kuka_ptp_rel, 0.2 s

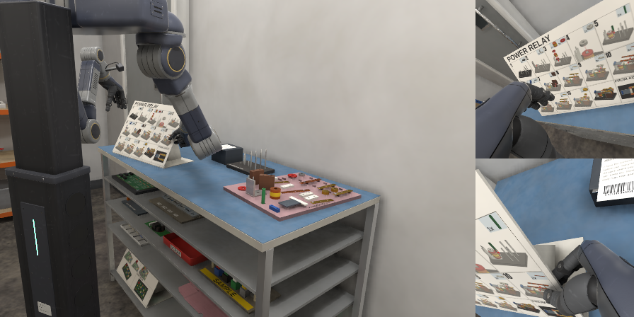R joints 14 36 -51 73 37 -47 89, 594 69 123, 8 90 -43, 81 -31 -50, 0, tips 15 36 125, 24 51 126, 6 52 124, -10 42 56, -22 42 51. L joints 7 34 7 118 1 -116 -8, 463 270 266, 0 0 -100, -99 -10 0, 96, tips 15 12 123, 21 -106 124, 4 -106 125, -13 -107 122, -28 -104 102. Torso joints 699. Base. Camera -706 -718 428, 91 33 -25, 35 -94 4

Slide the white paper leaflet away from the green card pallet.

R: GRIP(4.9)
R: SET_thumb({thumb_x -0.2, thumb_y -3.5, thumb_z 0.3})
R: SET_index({index_x 0.1, index_y 5.0, index_z 0.7})
R: SET_middle({middle_x 0.0, middle_y 3.4, middle_z 0.3})
